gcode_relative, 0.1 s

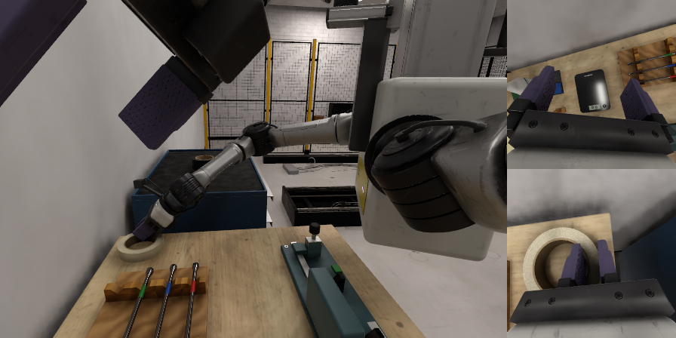R 641 58 929, 66 35 -67, 46 -89 0, 21. L 286 463 1309, 61 34 -72, 10 -93 -36, 94. Base. Camera 155 578 1315, 28 -91 -30, -95 -30 1

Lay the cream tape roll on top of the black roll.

T1 G91 G1 X0.0 Y1.0 Z10.0 A0.0 B0.0 C0.0 S0.4
